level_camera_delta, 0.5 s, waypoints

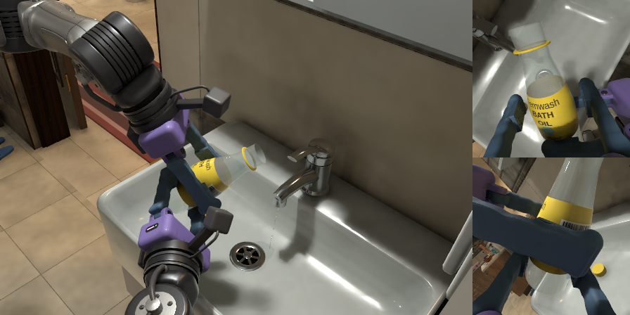R -59 434 449, 1 1 100, 57 82 -1, 46. L -24 410 445, 50 87 -1, -1 0 -100, 72. Camera 1401, 2 64 77, 100 -3 0

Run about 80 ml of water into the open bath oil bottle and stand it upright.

R500500500500500500490 L501502500500500500435
